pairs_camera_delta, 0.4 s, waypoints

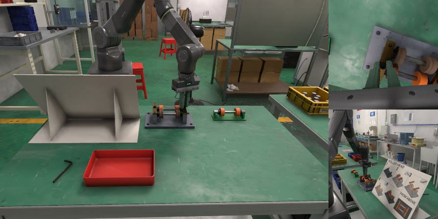R 89 -22 948, -2 89 46, -90 19 -39, 12. Base. Camera 504, 2 -89 -46

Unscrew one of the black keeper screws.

position x=+0 y=+0 z=+0 rotation rx=-1.0 ry=+49.0 rz=+25.5 grip=+15 | base forward=+0 left=+0 turn_left=+0.0
